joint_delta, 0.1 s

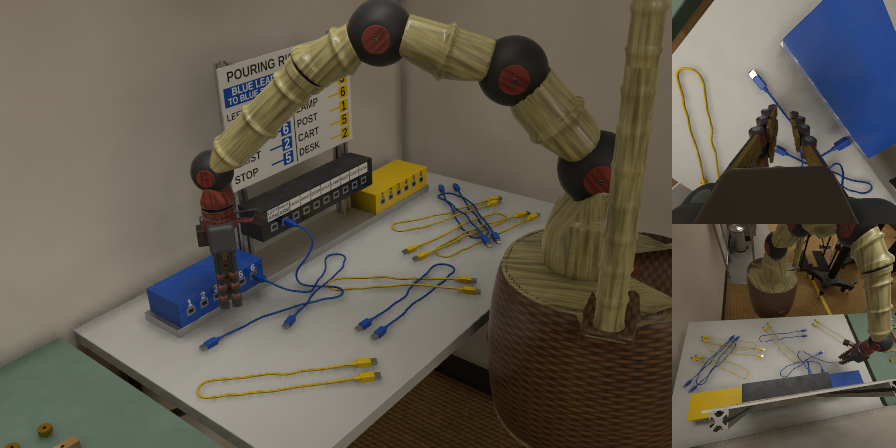R joints -15 41 21 71 0 46 -22, 708 178 86, 0 0 -100, 60 -80 0, 21. Torso joints 252. Base. Camera -66 1212 864, 40 -80 -44, -90 -42 -6

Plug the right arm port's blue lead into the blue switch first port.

R487516497486499501418500 B500500500
